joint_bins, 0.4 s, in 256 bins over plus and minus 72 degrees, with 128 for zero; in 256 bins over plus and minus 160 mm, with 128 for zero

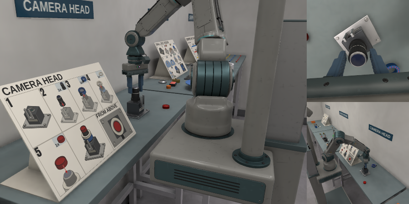R joints 75 33 53 116 -36 48 -154, 430 -239 117, 0 1 -100, 46 89 1, 47. Torso joints 555. Base. Camera -62 771 409, 35 -89 -30, -93 -37 1

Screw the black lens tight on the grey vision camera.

130 129 131 128 126 129 116 108 128 128 128 128
